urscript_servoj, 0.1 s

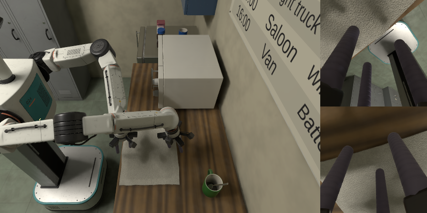R joints 113 9 36 57 116 65 161, 823 -138 913, 23 0 -97, 49 -86 11, 65. L joints 105 2 72 84 -42 -91 73, 534 -138 910, -8 0 -100, -50 -87 4, 65. Torso joints 704. Camera 725 -676 1842, 1 66 -75, 100 -1 0
servoj([1.9685, 0.1521, 0.6235, 0.9880, 2.0217, 1.1350, 2.8123]) # right
rq_move(113) # right
servoj([1.8260, 0.0407, 1.2614, 1.4621, -0.7331, -1.5852, 1.2709]) # left
rq_move(112) # left
set_torso([0.704])

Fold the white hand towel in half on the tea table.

servoj([1.9386, 0.1529, 0.6194, 0.9881, 2.0180, 1.1078, 2.8242]) # right
servoj([1.7932, 0.0329, 1.2507, 1.4728, -0.7876, -1.5516, 1.2905]) # left
